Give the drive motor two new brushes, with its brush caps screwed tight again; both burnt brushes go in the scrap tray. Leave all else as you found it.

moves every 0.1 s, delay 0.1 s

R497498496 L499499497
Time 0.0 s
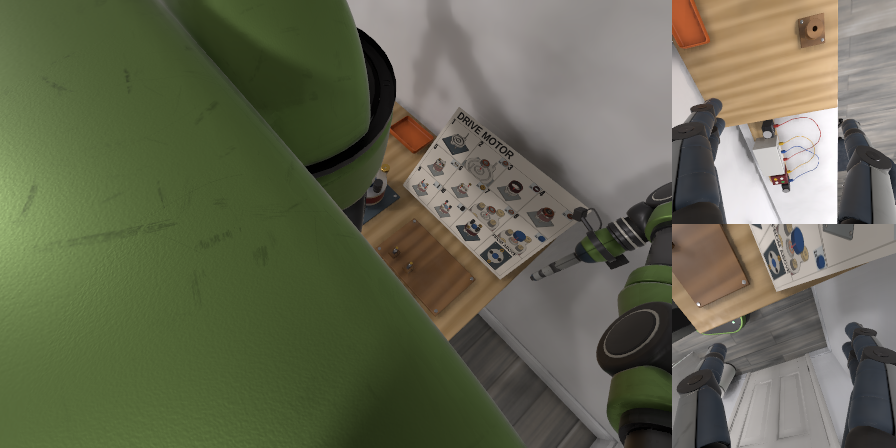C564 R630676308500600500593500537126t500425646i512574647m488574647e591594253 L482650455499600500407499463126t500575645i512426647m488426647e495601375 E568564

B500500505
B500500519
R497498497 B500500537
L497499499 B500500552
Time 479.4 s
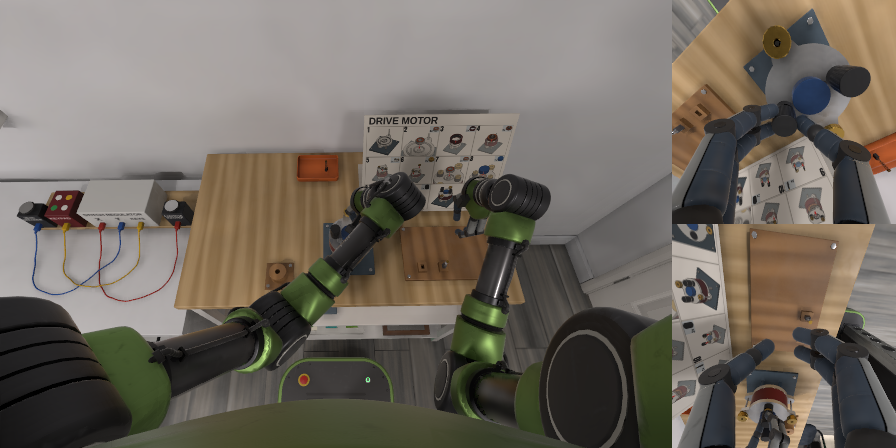C562 R578679346500600499522499402020t500481645i512518646m488518647e558655253 L519690348499600501421499561018t500521645i512486646m488486646e473646276 E500562

L498499498500494500500
hold
hold
hold
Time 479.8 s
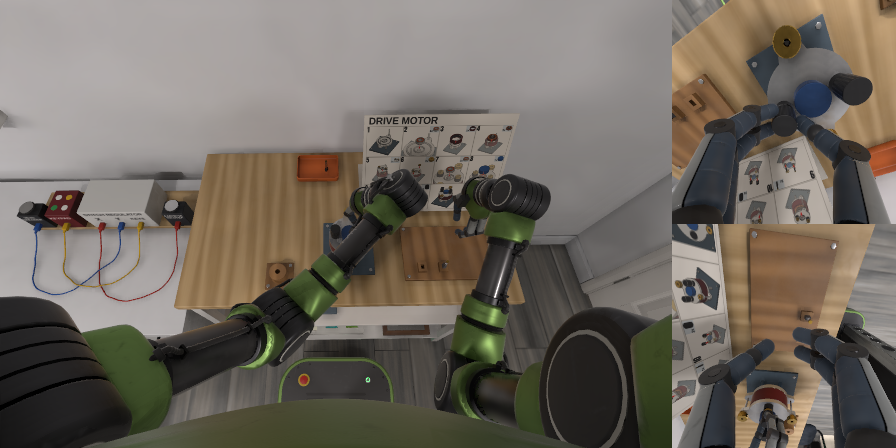C562 R578679346500600499522499402020t500481645i512518646m488518647e558655253 L519690348499600501415499553018t500520645i512486646m488485646e474645277 E500562

L499499499
hold
hold
hold
hold
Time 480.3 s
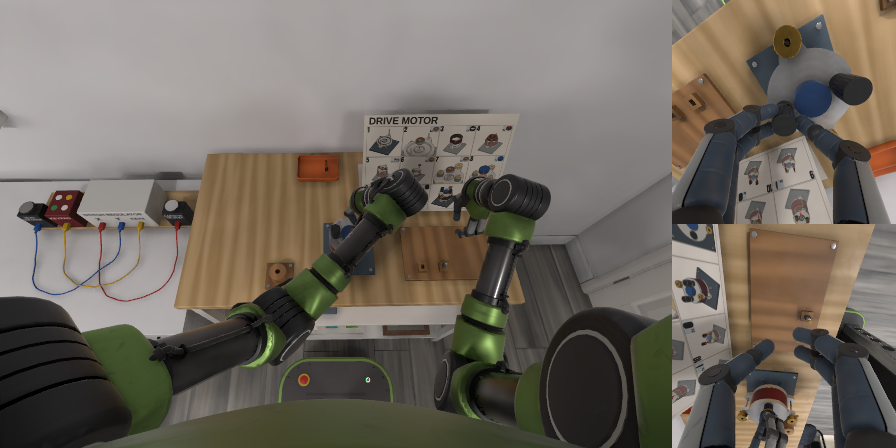C562 R578679346500600499522499402020t500481645i512518646m488518647e558655253 L519690348499600500415499552018t500520645i512485647m488485646e475645277 E500562

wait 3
Lt500492497i500505498m500506498
Lt500498499i500502499m500502499
Lt500501500i500499500m500499500
Lt500502500i500498500m500498500
Lt500503500i500497500m500497500
Lt500504500i500495500m500495500
Lt500504500i500493500m500492500
Lt500501500m500494500
Lt500499500
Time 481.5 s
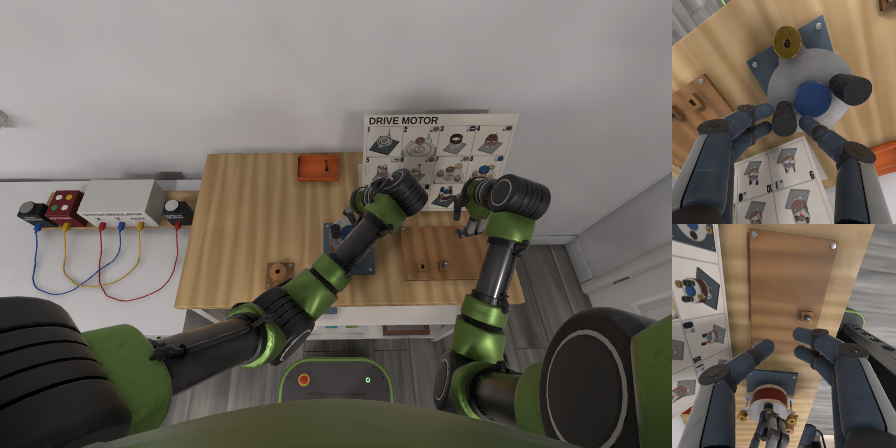C562 R578679346500600499522499402020t500481645i512518646m488518647e558655253 L519690348499600500415499552031t500526645i512478647m488477647e475645277 E500562

Lm500499500
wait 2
L499499499500501500500
L499499499500505500500
L499499498500510500500
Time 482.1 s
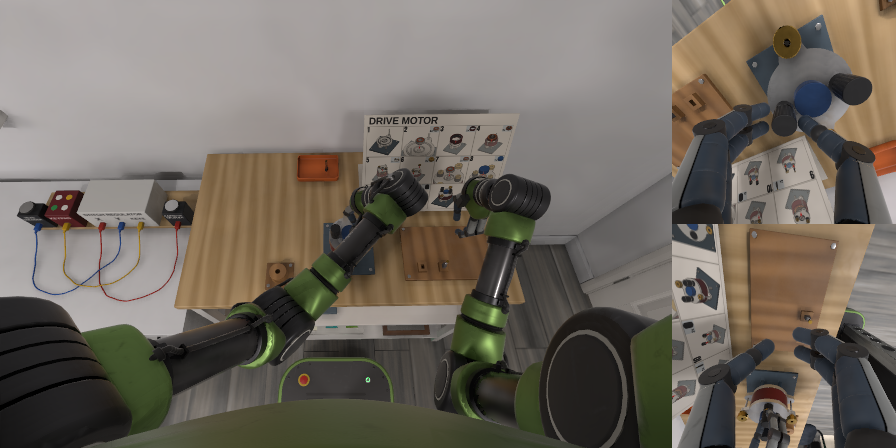C562 R578679346500600499522499402020t500481645i512518646m488518647e558655253 L519690348499600500416499554031t500524645i512476647m488476647e475645277 E500562

L498500498500516500500
L498499498500521500500
L499499499500524500500
L499499499500525499500
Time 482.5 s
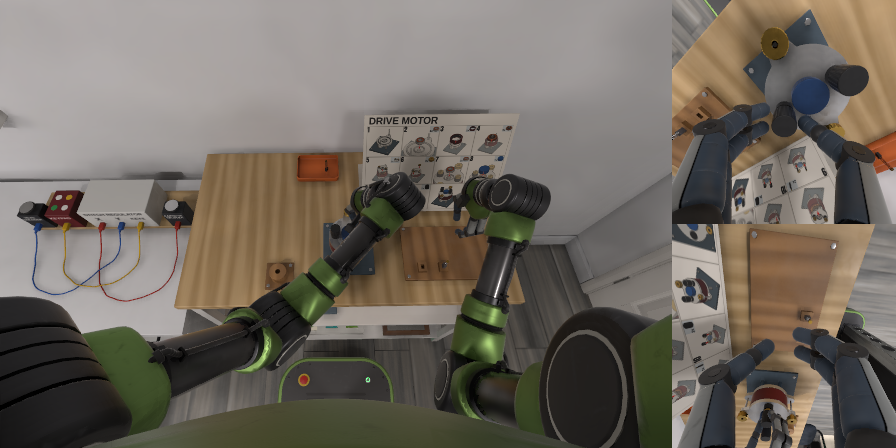C562 R578679346500600499522499402020t500481645i512518646m488518647e558655253 L519690348499600500429499570031t500524645i512476647m488476647e472647275 E500562

L499499499501525499500
L499500499501525499500
L499500499501525500500
L498500499500525500500
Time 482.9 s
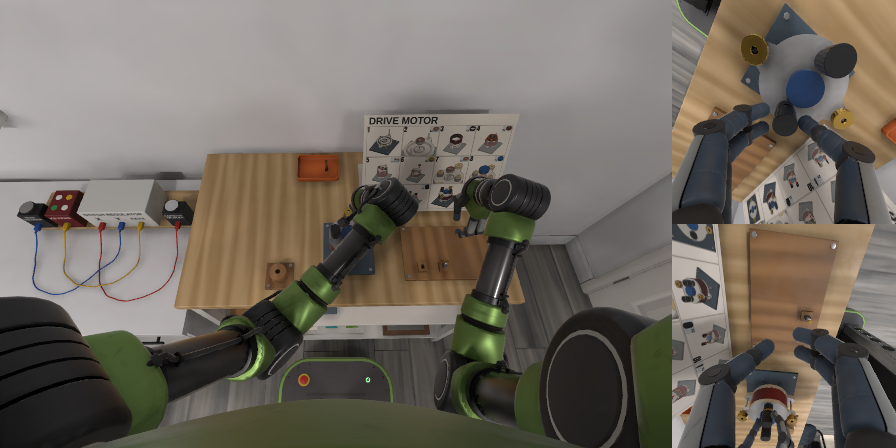C562 R578679346500600499522499402020t500481645i512518646m488518647e558655253 L519690348500600501449499586031t500524645i512476647m488476647e470649272 E500562

L499499499500525500500
L499499499500525499500
L499499499501525499500
L499499499501525499500
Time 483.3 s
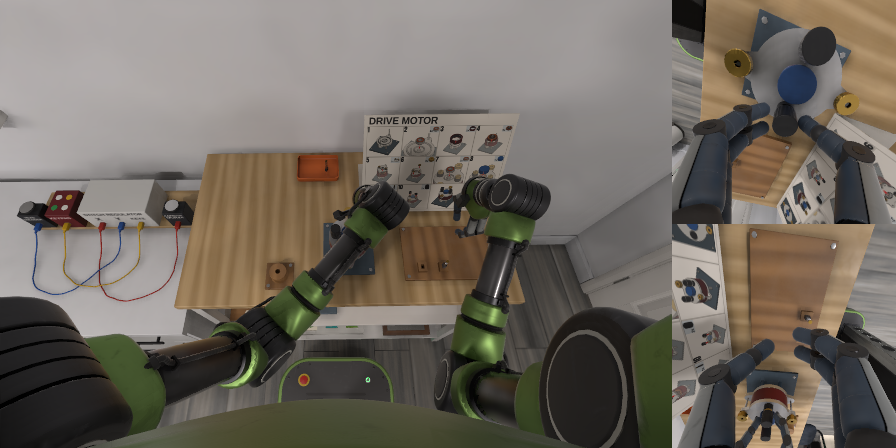C562 R578679346500600499522499402020t500481645i512518646m488518647e558655253 L519690348500600500476500597031t500524645i512476647m488476647e466650269 E500562

L499499499501525500500
L499500499500525500500
L499499499500525499500
L499500499500524499500
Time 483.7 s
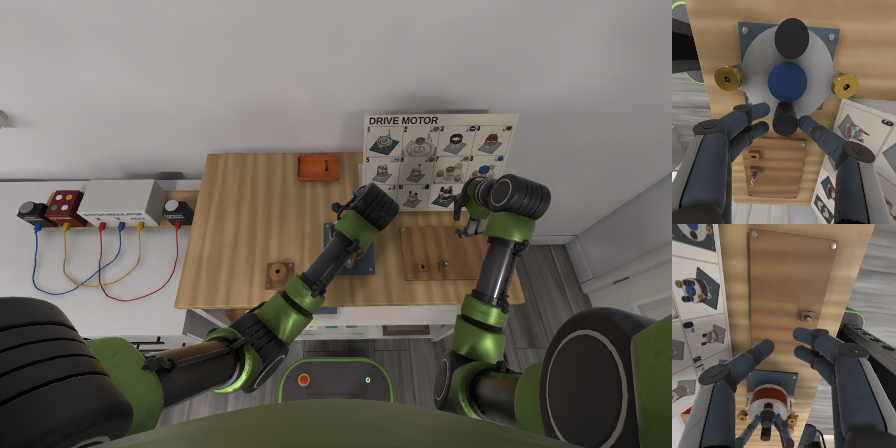C562 R578679346500600499522499402020t500481645i512518646m488518647e558655253 L519690348500600501505499600031t500524645i512476647m488476647e463651267 E500562

L500499499500521499500
L500499499501517500500
hold
L499500499
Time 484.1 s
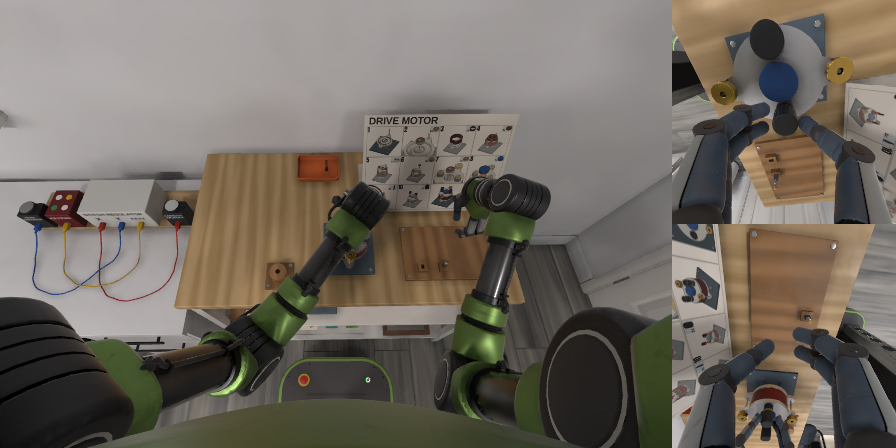C562 R578679346500600499522499402020t500481645i512518646m488518647e558655253 L519690348500600501528499596031t500524645i512476647m488476647e461652266 E500562

hold
hold
Li500501500m500501500
Lt500495500i500505500m500505500
hold
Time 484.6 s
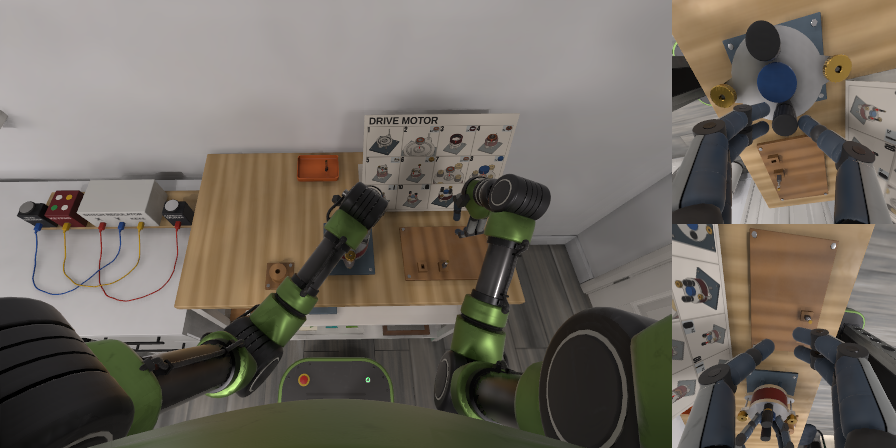C562 R578679346500600499522499402020t500481645i512518646m488518647e558655253 L519690348500600501530499595031t500524645i512477647m488477647e461652266 E500562

Lt500495500i500505500m500505500
Lt500501500i500505500m500505500
Li500505500m500505500
Li500505500m500505500
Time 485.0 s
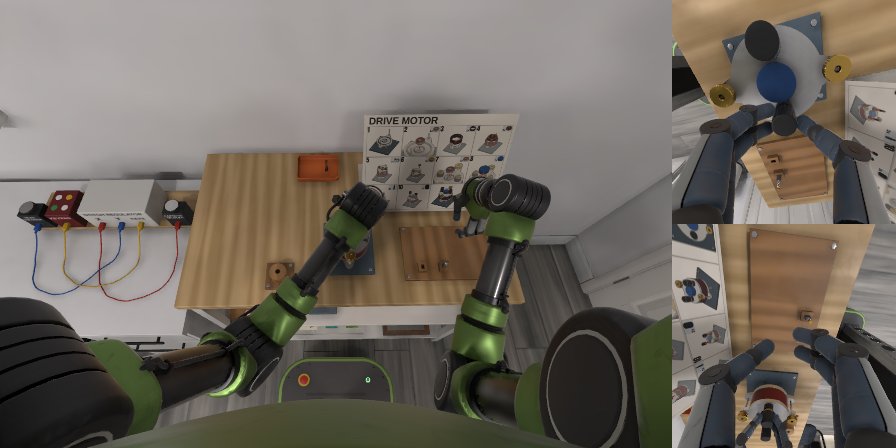C562 R578679346500600499522499402020t500481645i512518646m488518647e558655253 L519690348500600501530499595022t500523646i512483647m488483647e461652266 E500562

Li500506500m500505500
Li500501500m500506500
Lt500496499i500503499m500502499
Lt500491497i500505497m500504497
Lt500489497i500507497m500506497
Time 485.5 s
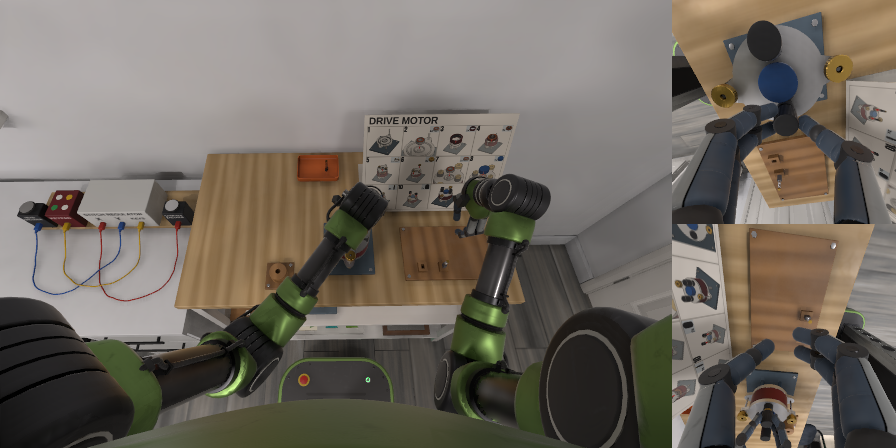C562 R578679347500600499522499402020t500481645i512518646m488518647e558655253 L519690348500600501530499595020t500523646i512485647m488486647e461652266 E500562

Lt500492498i500506498m500505498
Lm500506498
Li500507498
hold
L499499499500496499500
L499499499500490500500
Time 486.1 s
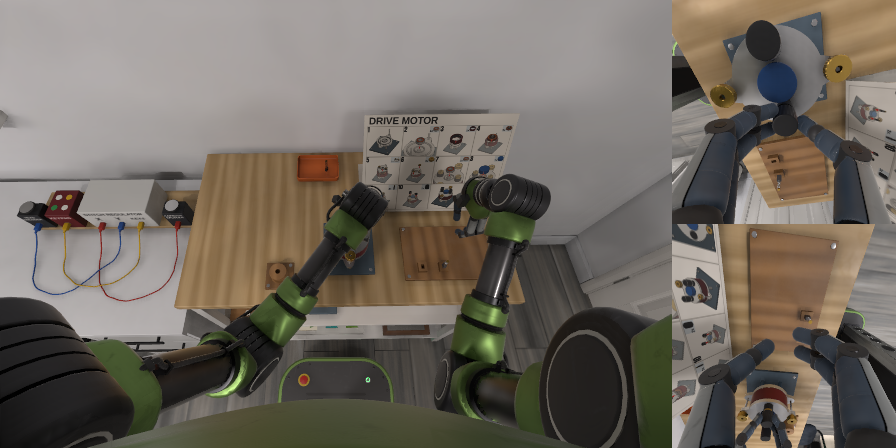C562 R578679346500600499522499402020t500481645i512518646m488518647e558655253 L519690348500600501530499595019t500521645i512486647m488486646e461652266 E500562

L499499499500484500500
L499499499500479500500
L499499499500476500500
L499499499500475500500
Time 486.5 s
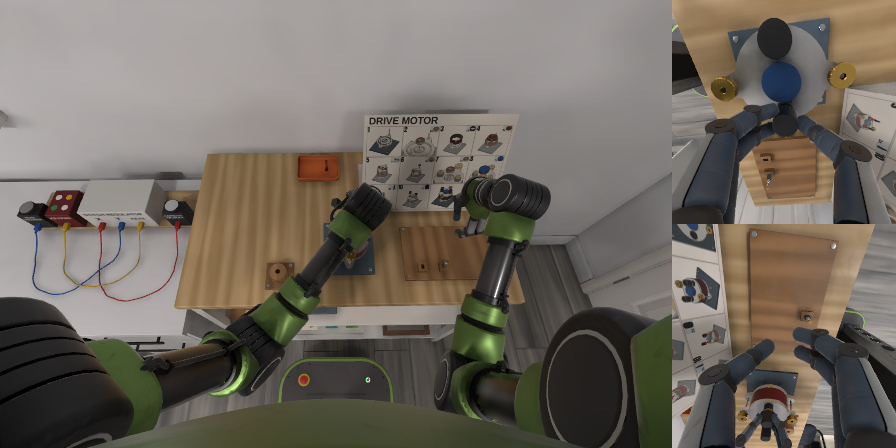C562 R578679346500600499522499402020t500481645i512518646m488518647e558655253 L519690348501600501515499599019t500522645i512486647m488486646e462652266 E500562

L499499499500475500500t500492498
L499499499500475500500t500492497i500507497
L499499499500475500500m500507498
L499499499500475501500
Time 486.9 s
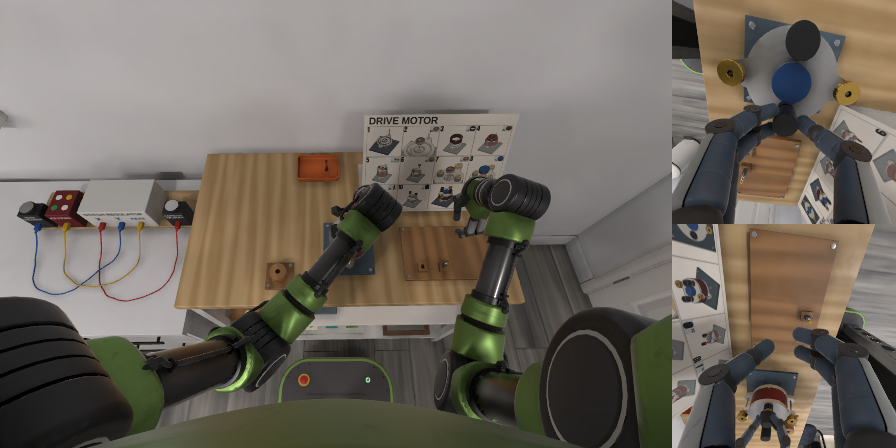C562 R578679346500600499522499402020t500481645i512518646m488518647e558655253 L519690348501600501483499599018t500521645i512486647m488486646e465651268 E500562

L499500499500475501500
L499499499500475501500
L499499499500475500500
L499499499500475500500
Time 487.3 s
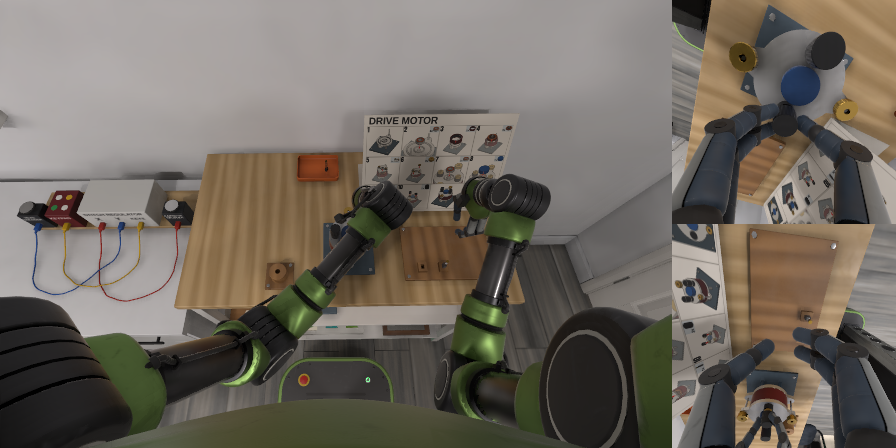C562 R578679346500600499522499402020t500481645i512518646m488518647e558655253 L519690348500600501455499590018t500521645i512486647m488486647e469649271 E500562

L498499499500474500500
L498499499500475500500
L498499499500475500500
L498499499500476501500t500493499i500506498m500506498
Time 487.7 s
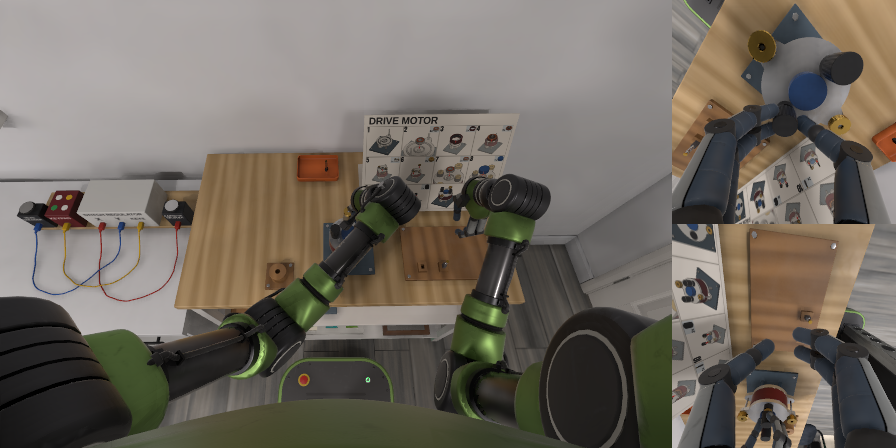C562 R578679346500600499522499402020t500481645i512518646m488518647e558655253 L519690348500600501434499575018t500521645i512486646m488486647e471648273 E500562

L498499499500479501500
L499500499499483500500
L498500498499490500500
hold
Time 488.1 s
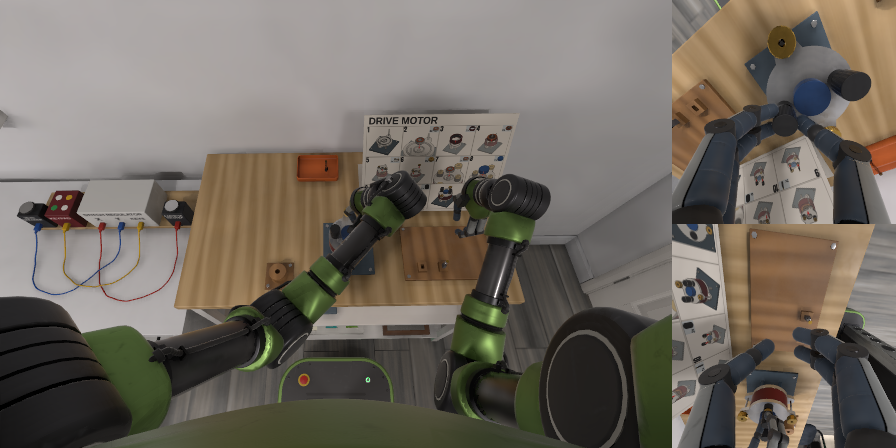C562 R578679346500600499522499402020t500481645i512518646m488518647e558655253 L519690348499600501416499555019t500521646i512486647m488486647e474645277 E500562

hold
Lt500492497i500508497m500508497
L499499498500500500500t500491497m500509497
Li500509497
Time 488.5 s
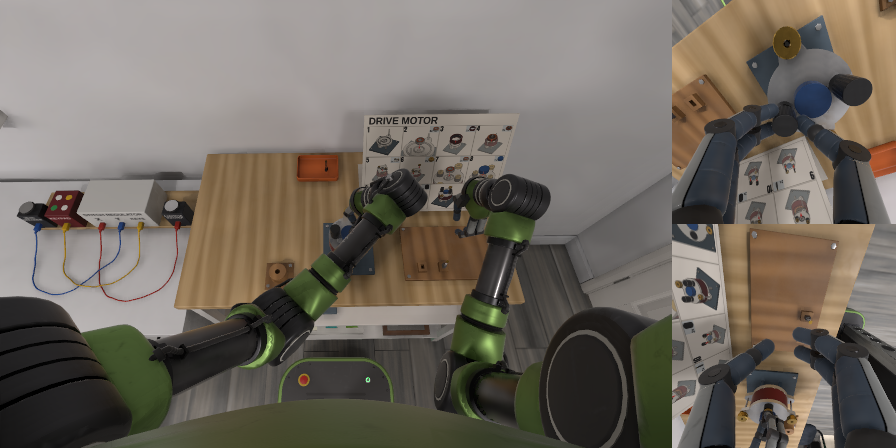C562 R578679346500600499522499402020t500481645i512518646m488518647e558655253 L519690348499600500415499553018t500521645i512486647m488485647e474645277 E500562

Lt500491497
L498498499
L498497499
L498496499
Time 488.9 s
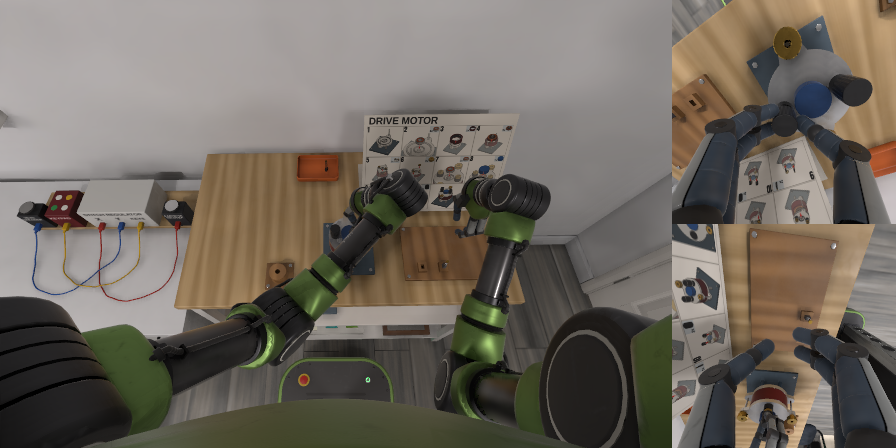C562 R578679346500600499522499402020t500481645i512518646m488518647e558655253 L519690348499600500415499552018t500521645i512486647m488485647e475645277 E500562

L499496499
L499496499
L499496499
hold
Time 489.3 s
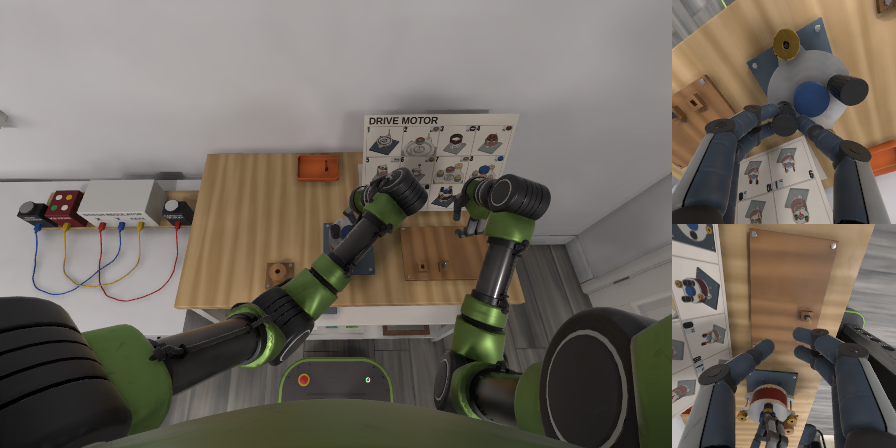C562 R578679346500600499522499402020t500481645i512518646m488518647e558655253 L519689348499600500415499553018t500521645i512486647m488486647e475645277 E500562

L499497499
hold
hold
hold
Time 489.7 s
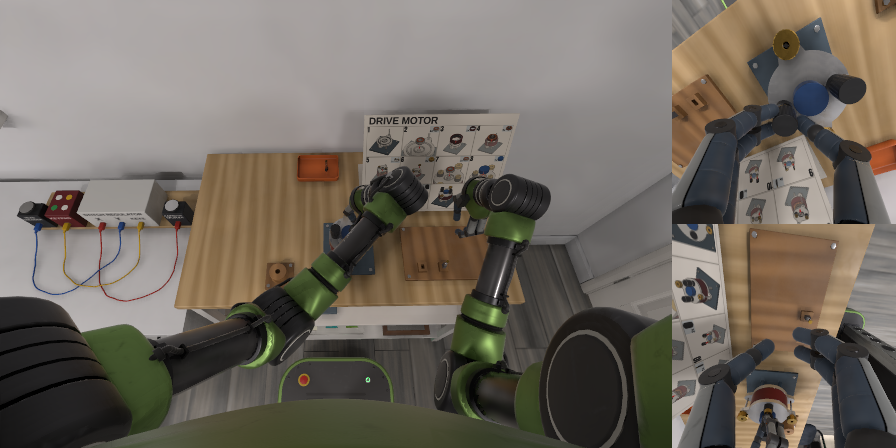C562 R578679346500600499522499402020t500481645i512518646m488518647e558655253 L519688348499600500415499553018t500521645i512486647m488486647e475645277 E500562

hold
R498499499500499500500 L499496499
R496499499500497500500 L499492499500501500500
R493499499500494500500 L499485499500503500500
R488498499500491500500 L497480499500507500500
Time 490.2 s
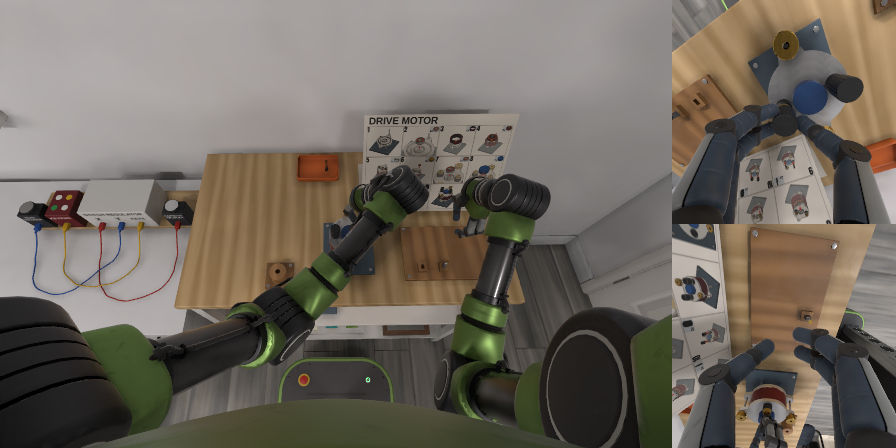C562 R577679346500600499525499403020t500481645i512518646m488518647e558655253 L519686348499600500416499554018t500521645i512486647m488486647e475645277 E500562

R483498499501487500500 L490478499501511500500
R478498499501483500500 L480480499501516500500
R474499499501481500500 L469485500501519500500
R471499499500480500500 L460489499500520500500
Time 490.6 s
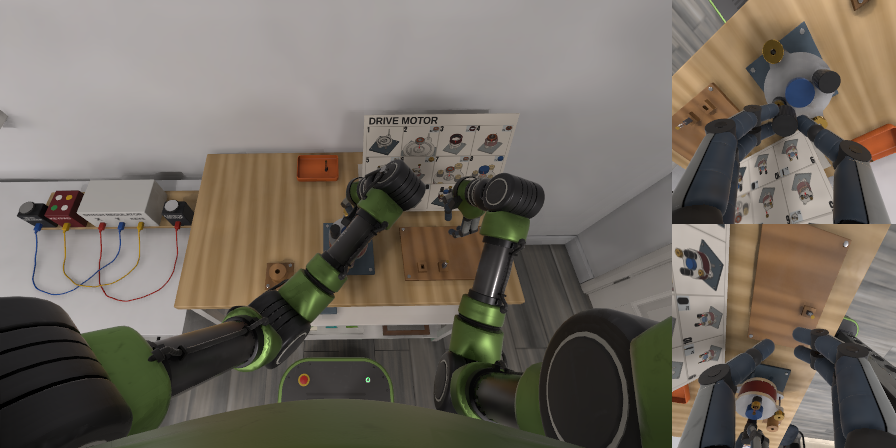C562 R571679346501600500541500409020t500481645i512518646m488518647e557655253 L514680348499600501425499566018t500521645i512486647m488486647e471647275 E500562

R468499499500480500500 L455494499500520500500
R465499500500480500500 L452497498500519500500
R463500500500481500500 L451500498501518500500
R460500500500481501500 L451500498501518500500
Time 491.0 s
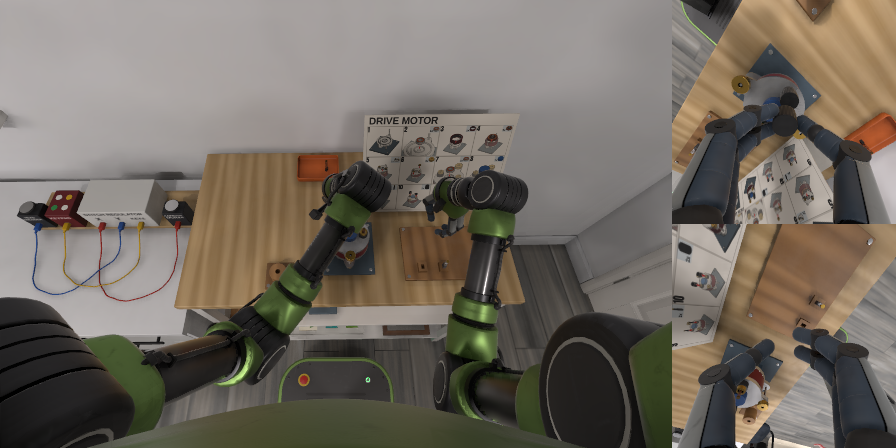C562 R560679346501600500561499421020t500481645i512518646m488518647e557655254 L499678348500600501442499581018t500521645i512486647m488486647e461651268 E500562

R458500500500481501500 L452501497501517500500
R456500500500480501500 L452501496500516501500
R455500501500480500500 L452502495500515501500
R454501500500481500500 L452502496500514500500
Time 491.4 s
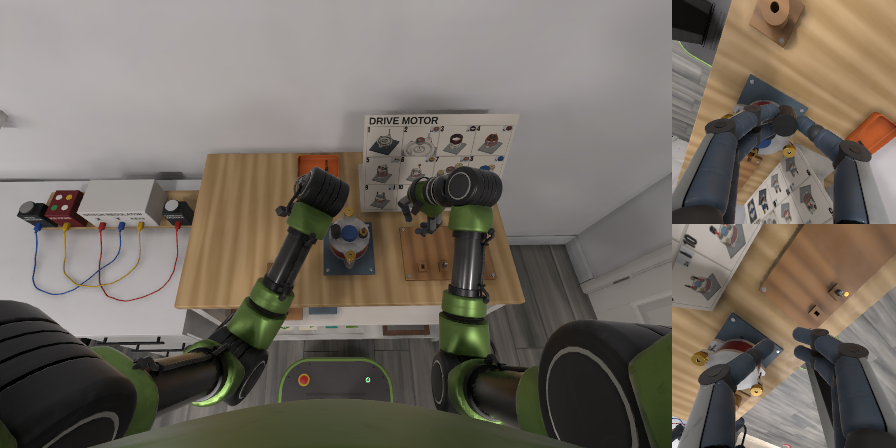C562 R546679347501600500577499436020t500481645i512518646m488518647e556655256 L483679347500600501458499591018t500521645i512486647m488486647e453654260 E500562

R454501500500482500500 L452503497501513500500
R455502500500482501500 L453504498501512500500
R455504500500483501500 L454505498501511500500
R456507500500484501500 L455506498500510500500
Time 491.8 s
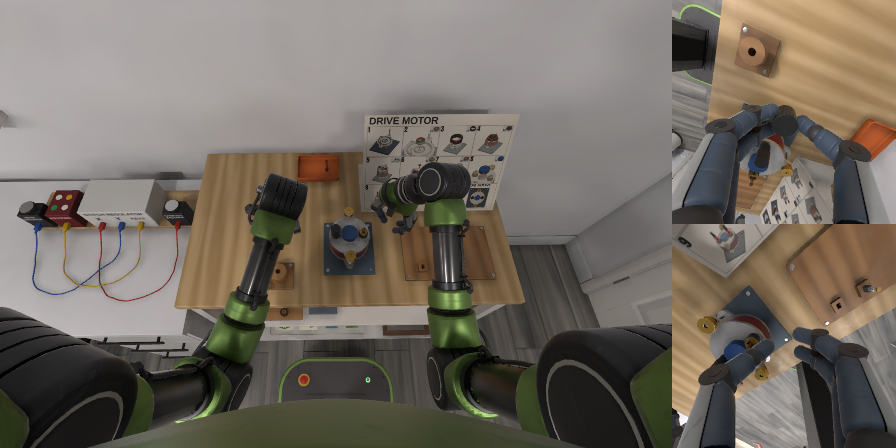C562 R531680347501600500589499454020t500481645i512518646m488518647e555655259 L467680347500600501472499596018t500521645i512486647m488486647e448655253 E500562

R462510499500487500500 L460507497500508501500
R470512499500490500500 L466506498501506501500
R479510499500494501500 L475505497501504501500
R487507499500496501500 L484503498500503500500
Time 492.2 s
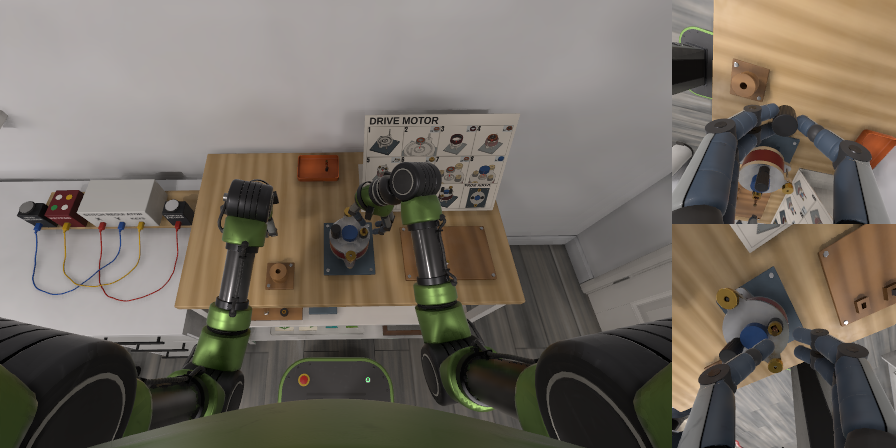C562 R520684347501600500594499466020t500481645i512518646m488518647e554654261 L455683346500600501480499598018t500521645i512486647m488486647e446655248 E500562

L492501498
hold
hold
R500500499
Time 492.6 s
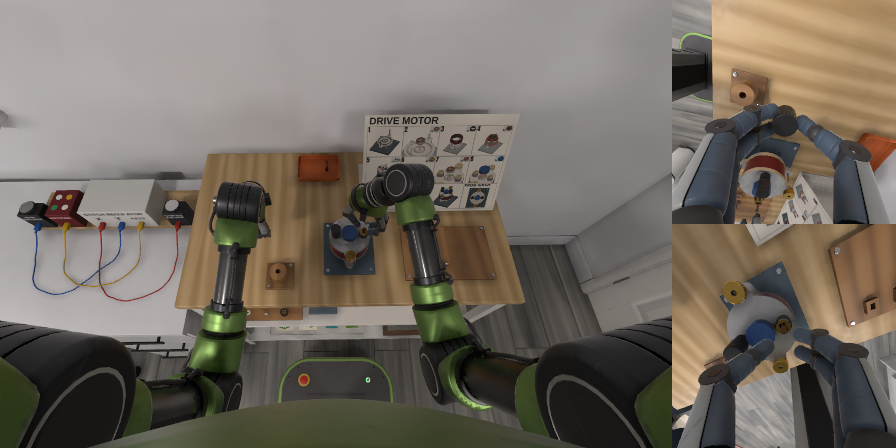C562 R519685347501600500594499467020t500481645i512518646m488518647e553654261 L453683346500600501482499598018t500521645i512486647m488486647e446655248 E500562

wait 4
L501500500
R501499499
hold
Lm500509496
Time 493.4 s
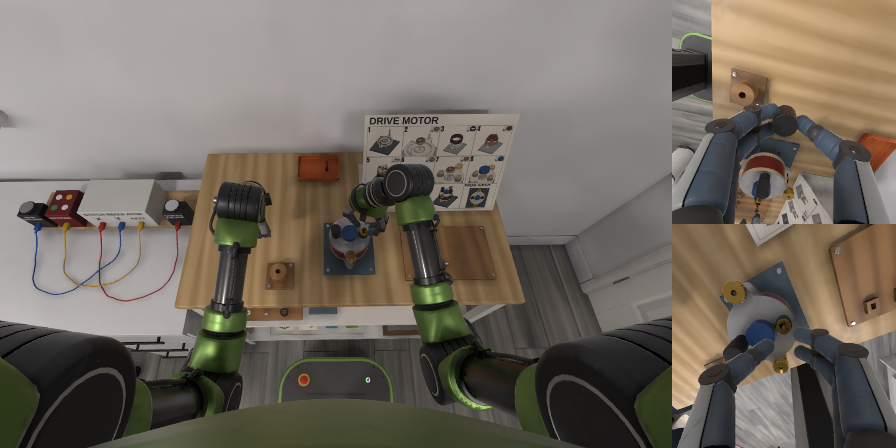C562 R519685347501600500594500467020t500481645i512518646m488518647e553654261 L453683346500600501481499598018t500521645i512486647m488486647e446655248 E500562

hold
hold
R500502499
R500504499
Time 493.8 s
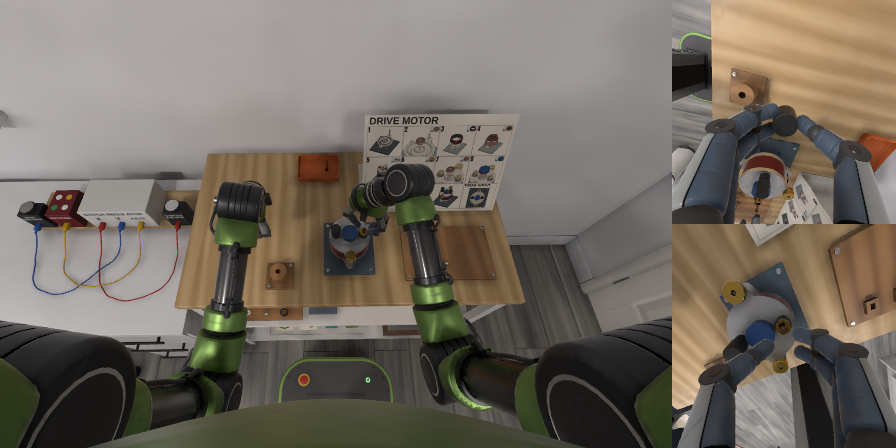C562 R519685347500600500594500467020t500481645i512518646m488518647e553654261 L453683346500600501481499598018t500521645i512486647m488486646e446655248 E500562

R500507499
R500510499
R500511499
R501511499
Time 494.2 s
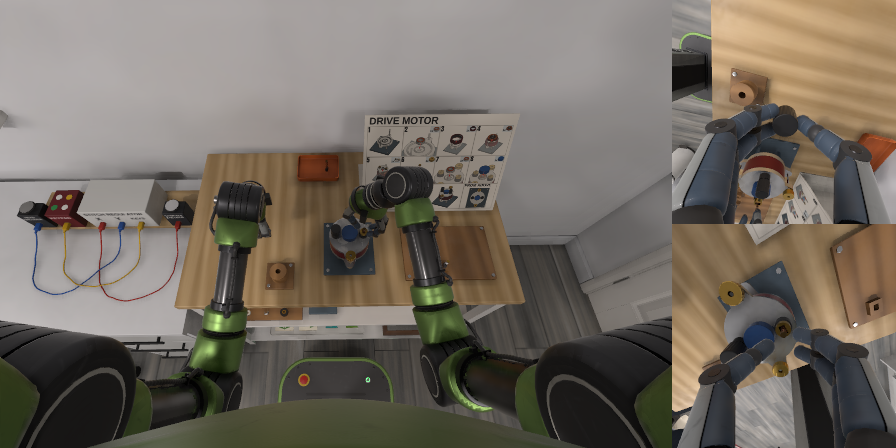C562 R519688347501600500594499467020t500481645i512518646m488518647e553654260 L453683346500600501481499598018t500521645i512486647m488486646e446655248 E500562

R501509499
R500508499
hold
hold
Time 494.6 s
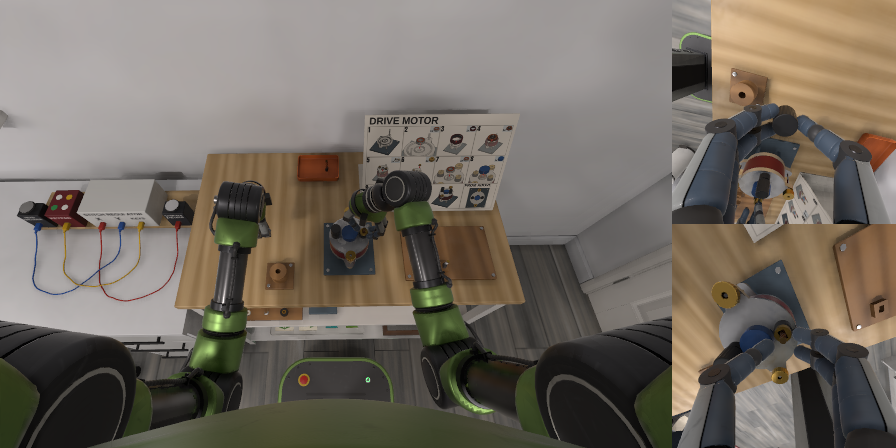C562 R519691347500600500594500467020t500481645i512518646m488518647e554654260 L453683346500600501481499598018t500521645i512486647m488486646e446655248 E500562

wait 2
Rt500504500i500495500m500494500
hold
Rt500504500
Rt500504500i500495500m500494499
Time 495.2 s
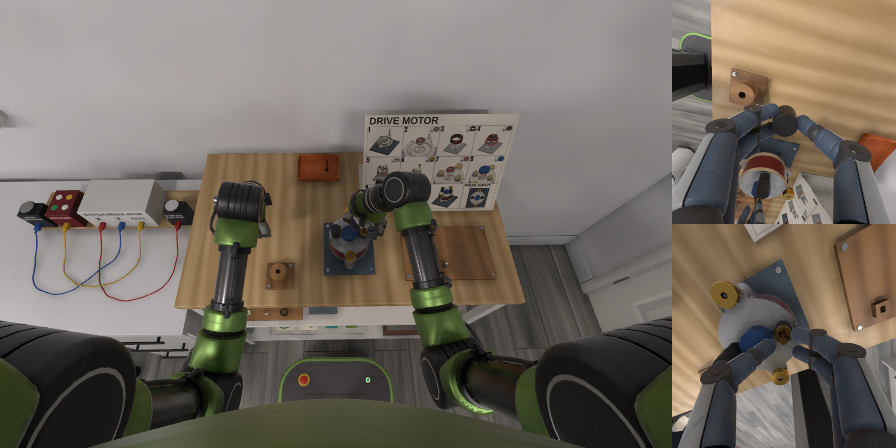C562 R519691347501600500594500467014t500483645i512515647m488515647e554654260 L453683346500600501481499598018t500521645i512486647m488486646e446655248 E500562

Rt500504500i500495500m500494499
Rt500504500i500495500
Rt500504500i500495500m500495500
Rt500504500i500495500m500496500
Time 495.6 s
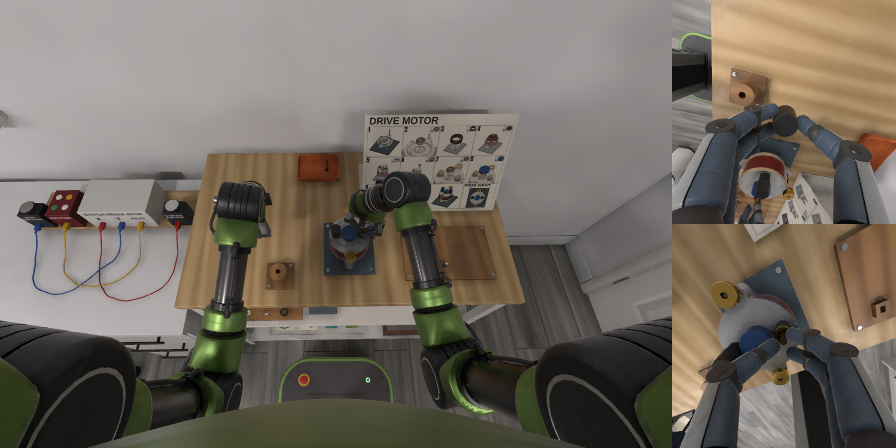C562 R519691347501600500594500467004t500488645i512510647m488508646e554654260 L453683346500600501481499598018t500521645i512486647m488486646e446655248 E500562

Rt500501500i500499500m500499500
Rt500503498i500497498m500500499
Rt500504498i500496498m500499499
hold
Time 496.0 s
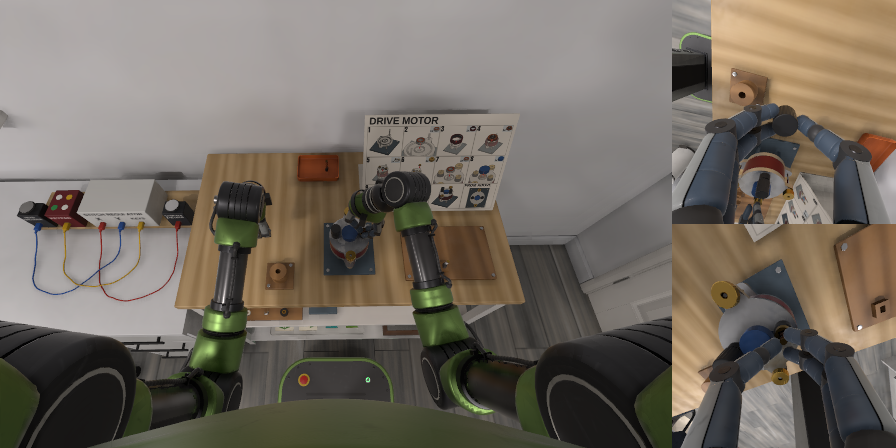C562 R519691347501600500594500467000t500490645i512508647m488506646e554654260 L453683346500600501481499598018t500521645i512486647m488486646e446655248 E500562

Rt500504498i500495498m500498499
Rt500504499i500494498
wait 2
R501498499
R501496498
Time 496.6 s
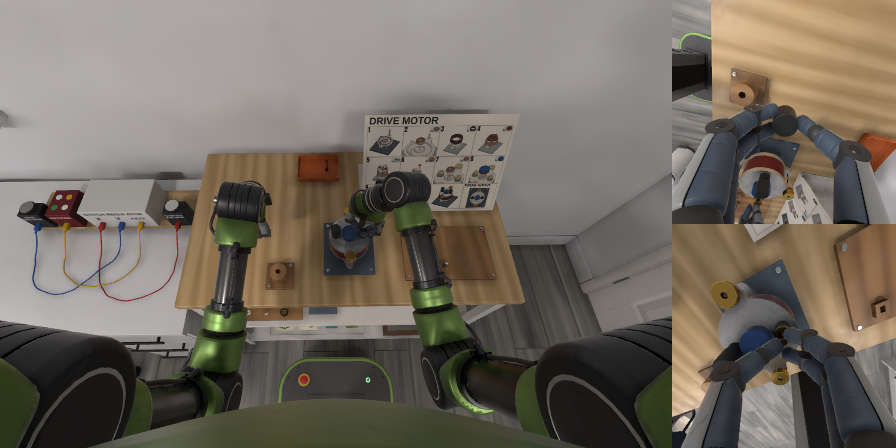C562 R519691347501600500594500467000t500491645i512508647m488504645e554654260 L453683346500600501481499598018t500521645i512486647m488486646e446655248 E500562

R501494499
R501491499
R500488499
R500486499
